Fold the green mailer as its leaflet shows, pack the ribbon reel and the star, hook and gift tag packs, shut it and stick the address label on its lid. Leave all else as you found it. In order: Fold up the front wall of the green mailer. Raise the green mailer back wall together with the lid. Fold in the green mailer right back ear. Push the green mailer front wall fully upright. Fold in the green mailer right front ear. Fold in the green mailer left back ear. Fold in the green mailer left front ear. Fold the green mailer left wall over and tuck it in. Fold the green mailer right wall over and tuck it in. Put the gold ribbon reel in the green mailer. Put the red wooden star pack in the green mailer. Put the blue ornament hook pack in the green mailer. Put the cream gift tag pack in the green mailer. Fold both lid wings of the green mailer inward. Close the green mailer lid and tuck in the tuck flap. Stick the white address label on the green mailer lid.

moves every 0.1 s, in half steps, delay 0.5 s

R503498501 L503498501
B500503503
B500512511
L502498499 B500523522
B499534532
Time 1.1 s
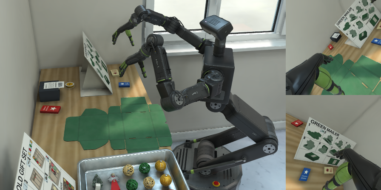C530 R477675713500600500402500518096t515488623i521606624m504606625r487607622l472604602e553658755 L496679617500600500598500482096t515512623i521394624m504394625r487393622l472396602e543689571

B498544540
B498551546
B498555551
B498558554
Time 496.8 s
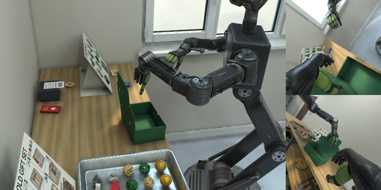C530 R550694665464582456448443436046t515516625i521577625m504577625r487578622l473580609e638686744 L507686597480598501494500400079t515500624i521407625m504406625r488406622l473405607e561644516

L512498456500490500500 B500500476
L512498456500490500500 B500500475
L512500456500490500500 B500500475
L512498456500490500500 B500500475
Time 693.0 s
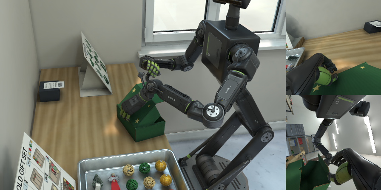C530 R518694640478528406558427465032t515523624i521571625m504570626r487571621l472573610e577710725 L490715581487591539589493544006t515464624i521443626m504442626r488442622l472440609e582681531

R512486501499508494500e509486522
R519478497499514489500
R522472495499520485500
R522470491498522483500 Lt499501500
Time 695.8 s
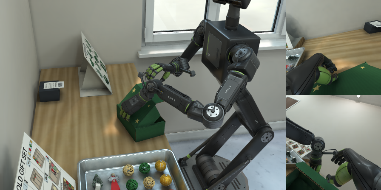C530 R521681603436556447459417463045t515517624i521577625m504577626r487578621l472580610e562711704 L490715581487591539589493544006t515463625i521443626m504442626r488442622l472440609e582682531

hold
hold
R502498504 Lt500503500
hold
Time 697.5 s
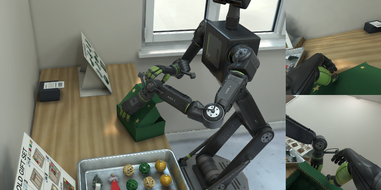C530 R520683600436557449455418464045t515517624i521577625m504577626r487578621l472580610e563712701 L490715581487591539589493544006t515464624i521443626m504442626r488442622l472440609e582682531

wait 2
R502502504500502500500
R500504504 L502502504t500505501
R502506504
R503508505 L502500504
R503510505 Lt499505501
R502512504501500497500e500498504
R504512503 L502500504
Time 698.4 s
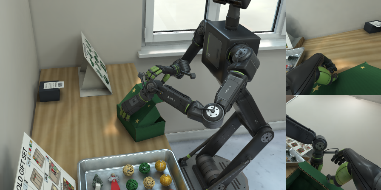C530 R520683600435557450455418464045t515517624i521577625m504577626r487578621l472580610e563712701 L490715581487591539589493544005t515463624i521443626m504442626r488442622l472440609e582682531

R504510503503500496500
R503510501503500496500
R502510499503500496500
R502512499503500496500
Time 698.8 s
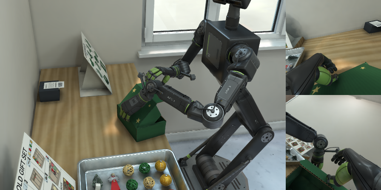C530 R520686601435558450455418464045t515517624i521577625m504577626r487578621l472580610e564713702 L490716581487591539589493544007t515465625i521443626m504442626r488442622l472440609e582682531

R501510502503500496500t500498501 L502500504t500502501
R501512502503500496500 Lt500502500
R501512502503500496500 Lt500501500
R498512501503500496500 L501500502
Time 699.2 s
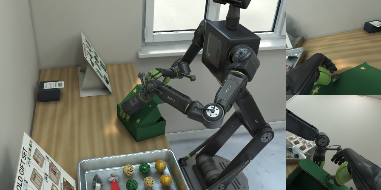C530 R521688601437560451452420463045t515517624i521577625m504577626r487578621l472580610e565713703 L490716582487591539589493544008t515465625i521443626m504442626r488442622l472440609e582682532

R498512501503500496500 L501500502
R498512501504502496500 L501500502
R498512501504502496500
R496510500503500496500 L501500502t499500500
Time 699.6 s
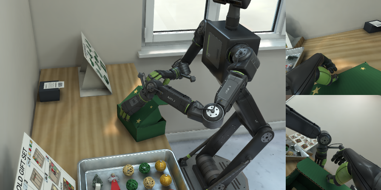C530 R521691600439563452450423461045t515517625i521577625m504577626r487578621l472580610e565713703 L490716582487591539589493544008t515465625i521443626m504442626r488442622l472440609e582682532

R496510500503500496500
R496508500t498499499 L501500502
R497506499502500499500 L499500503
hold
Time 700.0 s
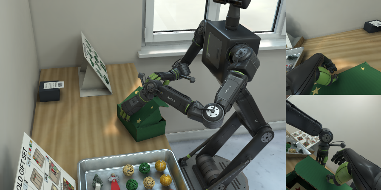C530 R521694600441567455447426459046t516516625i521577625m504577626r487578621l472580610e565713702 L490716582487591539589493544008t515465624i521443626m504442626r488442622l472440609e582682532

L501500502
Rt499500500
Lt500501501
R498500501 L501502502
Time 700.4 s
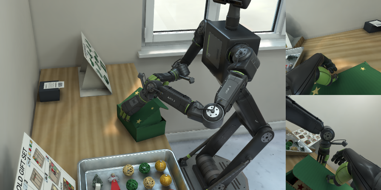C530 R520696600443569456445428458046t515516624i521577625m504577626r487578621l472580610e565713702 L490716582487591539589493544007t515464624i521443626m504442626r488442622l472440609e582682532

Rt499501500
R497500499500498500500 Lt500501500
R495502498e488494504
R495502498499500498500t499501501 Lt500502500
R497502499499500498500 L502500504
R497502499
R496502500502498499500t500501500 Lt500503501
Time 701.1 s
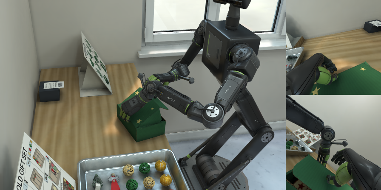C530 R520696600443570456445428457046t515516624i521577625m504577626r487578621l472580610e564713702 L489717582487591539589493544006t515463625i521443626m504442626r488442622l472440609e581682532

R496502500503500496500
R495502498503500496500 L501500502t499504501
R495504498t500501500 L501502502
R495504498502500499500t501502500
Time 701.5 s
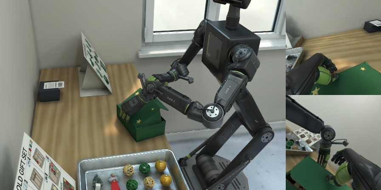C530 R519697600444571456444429457046t514516625i521577625m504577626r487578621l472580610e563712702 L489717582487591539589493544005t515462624i521443626m504442626r488442622l472440609e581683532

R496504500502500499500 Lt499504501
R495502498501500497500
R495504498501500497500
R495502498502500499500 Lt498505501
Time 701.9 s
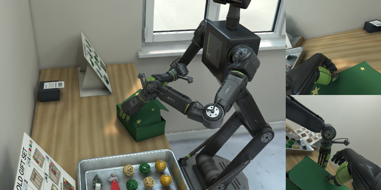C530 R519698599446573457443431455046t514516625i521577625m504577626r487578621l472580610e562711701 L489717582487591539589493544005t516462624i521443626m504442626r488442622l472440609e581683532

R495502498t500503500
R497500499
hold
Rt500502499
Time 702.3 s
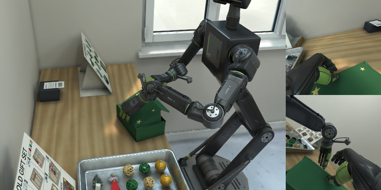C530 R518699599448575458441433454046t515515625i521577625m504577626r487578621l472580610e561711701 L489717582487591539589493544006t516463624i521443626m504442626r488442622l472440609e581683532

Rt500501499
hold
Rt500499500
Rt499494500i500505500m500504500r500504500l501504500
